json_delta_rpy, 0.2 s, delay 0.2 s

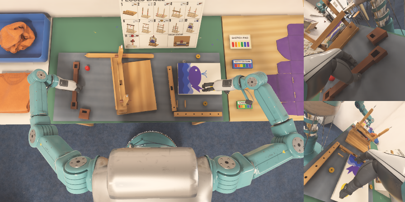R 410 -321 140, 0 0 -100, 16 99 0, 96, tips 15 -12 123, 21 106 124, 4 106 125. L 441 427 26, 0 0 -100, -1 100 0, 18, tips 15 -30 124, 24 -63 125, 7 -63 125. Base. Camera 178 5 1154, 18 -1 -98, 0 -100 0

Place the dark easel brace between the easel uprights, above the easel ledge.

{"left": {"position": {"x": -3.8, "y": -3.1, "z": 30.9}, "rotation": {"roll": -0.5, "pitch": -0.5, "yaw": 0.0}, "grip": 0.03}}
